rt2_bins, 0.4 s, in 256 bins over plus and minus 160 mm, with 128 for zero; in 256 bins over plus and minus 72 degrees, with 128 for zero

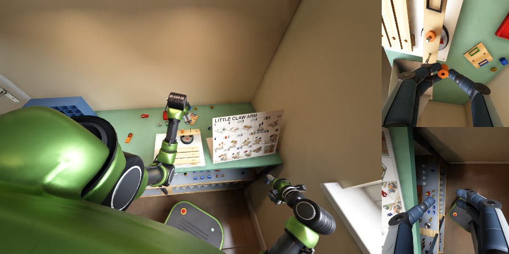R 400 -241 904, 26 -1 -97, -75 -63 -19, 41, tips 0 -30 145, 12 28 147, -12 29 147. L 557 293 972, 16 -22 -96, 77 64 -2, 10, tips 0 13 146, 12 -16 146, -12 -13 146. Base. Camera 99 35 1577, 54 28 -79, 46 -89 0

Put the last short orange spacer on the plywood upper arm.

0 128 128 128 128 128 128 171 128 128 128 128 128 128 128 128 128 114 115 131 127 128 121 255 128 128 128 128 128 128 128 128 128 128 128 128
